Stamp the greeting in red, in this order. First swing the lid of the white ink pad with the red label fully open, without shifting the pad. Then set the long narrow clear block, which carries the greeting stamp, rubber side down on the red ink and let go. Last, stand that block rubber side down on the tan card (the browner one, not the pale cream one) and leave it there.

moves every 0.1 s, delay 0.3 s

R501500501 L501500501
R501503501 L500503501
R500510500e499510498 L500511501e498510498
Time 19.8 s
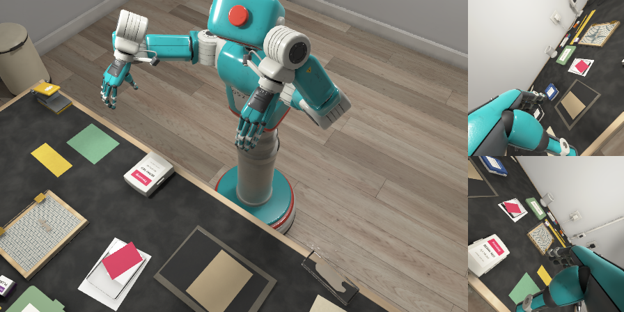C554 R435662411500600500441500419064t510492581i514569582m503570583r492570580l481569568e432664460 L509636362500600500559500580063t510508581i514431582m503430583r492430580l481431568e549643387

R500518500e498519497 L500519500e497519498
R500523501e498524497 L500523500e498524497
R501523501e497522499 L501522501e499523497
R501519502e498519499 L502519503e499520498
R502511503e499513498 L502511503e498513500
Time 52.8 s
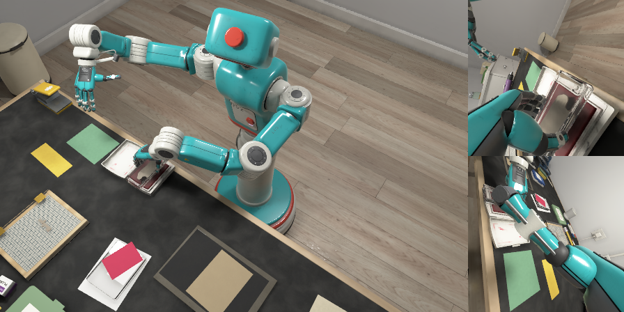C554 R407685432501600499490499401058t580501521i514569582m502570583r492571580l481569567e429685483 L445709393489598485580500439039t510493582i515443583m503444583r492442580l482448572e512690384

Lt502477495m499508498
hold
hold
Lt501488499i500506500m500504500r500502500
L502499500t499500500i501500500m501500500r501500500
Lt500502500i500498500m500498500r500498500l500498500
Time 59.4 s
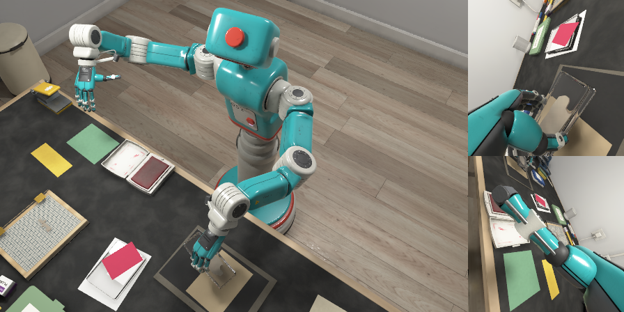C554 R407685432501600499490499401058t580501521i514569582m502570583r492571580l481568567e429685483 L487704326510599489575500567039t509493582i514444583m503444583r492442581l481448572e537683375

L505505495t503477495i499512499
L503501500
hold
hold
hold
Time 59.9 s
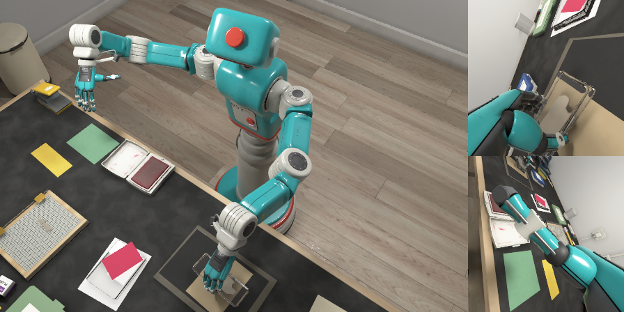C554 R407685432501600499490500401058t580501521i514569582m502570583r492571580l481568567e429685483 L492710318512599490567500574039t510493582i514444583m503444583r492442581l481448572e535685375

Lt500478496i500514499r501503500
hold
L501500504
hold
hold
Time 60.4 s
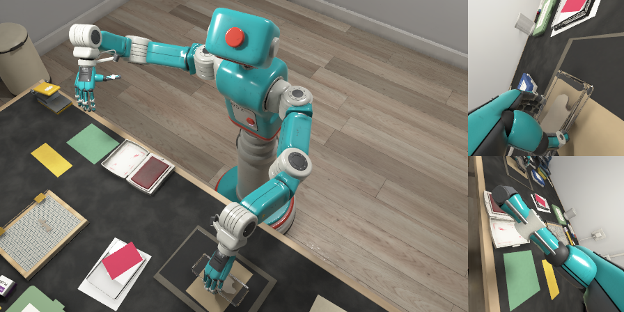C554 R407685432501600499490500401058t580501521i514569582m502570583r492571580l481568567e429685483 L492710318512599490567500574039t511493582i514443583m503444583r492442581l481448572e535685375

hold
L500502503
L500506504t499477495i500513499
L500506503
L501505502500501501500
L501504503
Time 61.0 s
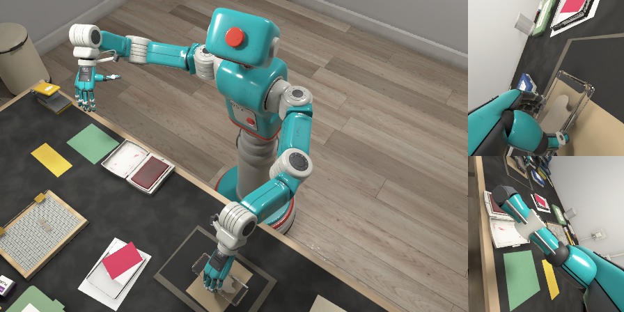C554 R407685432501600499490499401058t580501521i514569582m502570583r492571580l481568567e429685483 L491711319512599490567500574039t510493582i514444583m503444583r492442581l481448572e535686375

L502502503500500500500
Lt502478496
hold
hold
L501501502
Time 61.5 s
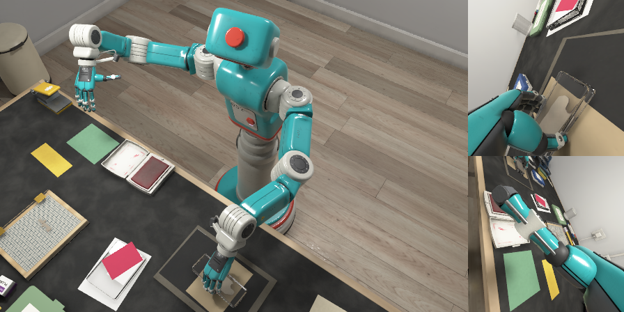C554 R407685432501600499490500401058t580501521i514569582m502570583r492571580l481568567e429685483 L491714319511599490568500574039t509493582i514444583m503444583r492441581l481448572e536688375

L501502503
hold
hold
hold
Lt501489499i500507500m500503500r500502500
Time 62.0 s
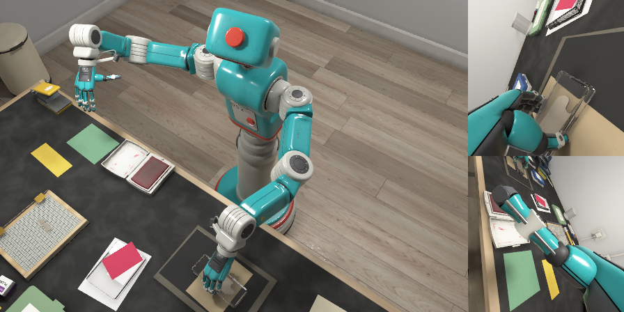C554 R407685432501600499490499401058t580501521i514569582m502570583r492571580l481568567e429685483 L491714319511599490568500574039t509493582i514444583m503444583r492442581l481448572e536688375

Lt501500500i500501500m500501500r500501500
Lt500502500i500498500m500498500r500498500l500498500
Lt500504500i500496500m500496500r500495500l500496500
Lt500510500i500490500m500489500r500488500l500487498
L502499501t501514498i500489499m500487499r500490500l500487497
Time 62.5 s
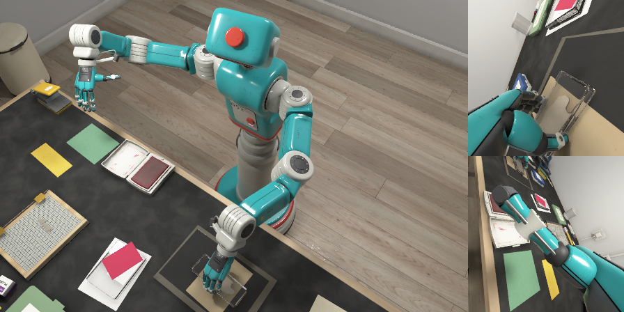C554 R407685432501600499490500401058t580501521i514569582m502570583r492571580l481568567e429685483 L491714319511599490568500574040t509494582i514443583m503444583r492441581l481448572e536688375

L502499501t501509499i500494500m500492500r500496500
Li500498500l500495498
Lt500499500m500501500
L501499502
L501494503
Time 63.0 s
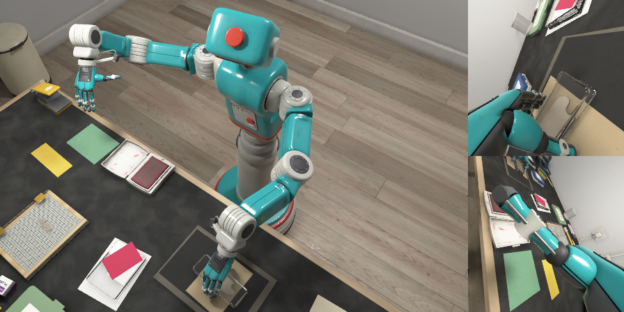C554 R407685432501600499490499401058t580501521i514569582m502570583r492571580l481568567e429685483 L491714319511599490568500574063t510507581i514431582m503431583r492430581l481434569e536688375

L501485503
L503477504
L505472506
L510470512
L516471520e522490499
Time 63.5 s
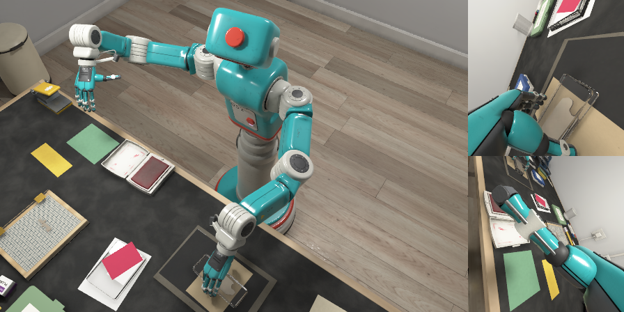C554 R407685432501600499490500401058t580501521i514569582m502570583r492571580l481568567e429685483 L491711319511599490568500574063t510506581i514432582m503432583r492432581l481433569e536686375

L522473526e530491499
L525474529
L523475528
L520478524
L515483519
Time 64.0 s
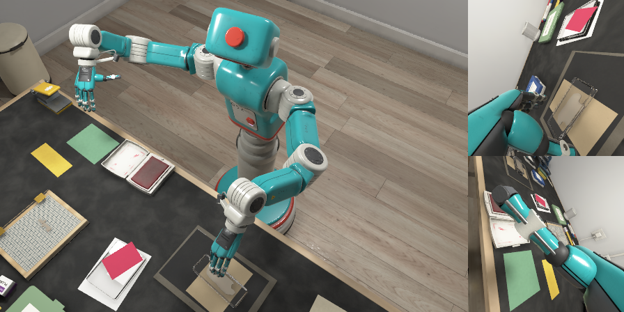C554 R407685432501600499490499401058t580501521i514569582m502570583r492571580l481568567e429684483 L497696327511599489568500574063t510506581i514432582m503432583r492432581l481433569e545681375

L511489513
L507493508
hold
hold
hold
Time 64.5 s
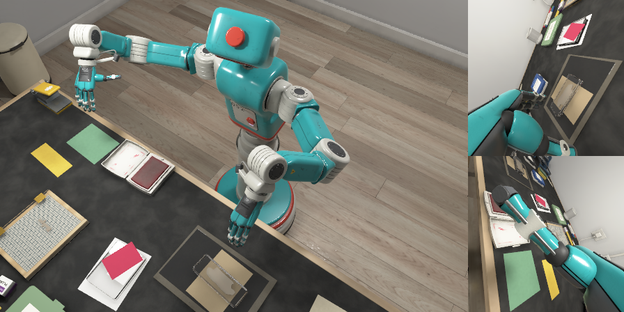C554 R407685432501600499490500401058t580501521i514569582m502570583r492571580l481568567e429685483 L506686338511599489568500574063t510506581i514432582m503432583r492432581l481433569e555678376

hold
hold
L501499500
hold
L500500500
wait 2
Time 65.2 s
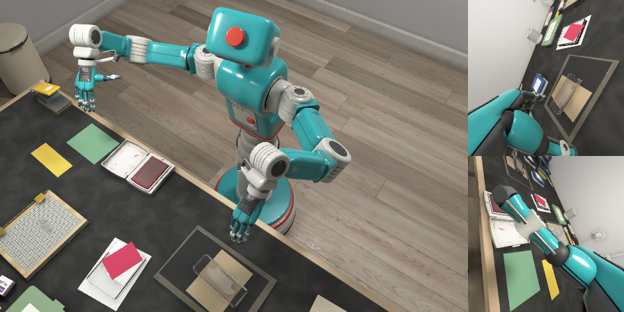C554 R407685432501600499490499401058t580501521i514569582m502570583r492571580l481568567e429685483 L507686338511599490568500574063t510506581i514432582m503432583r492432581l481433569e556678376

hold
hold
hold
hold
hold
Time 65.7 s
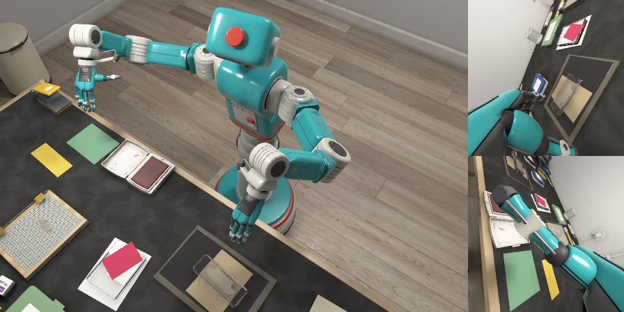C554 R407685432501600499490500401058t580501521i514569582m502570583r492571580l481568567e429685483 L506686338511599490568500574063t510506581i514432582m503432583r492432581l481433569e555678376

hold
hold
hold
hold
hold
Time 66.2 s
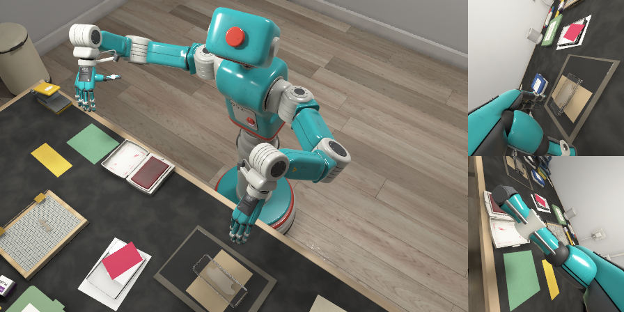C554 R407685432501600499490500401058t580501521i514569582m502570583r492571580l481568567e429685483 L506686338511599490568500574063t510506581i514432582m503432583r492432581l481433569e555678376

done
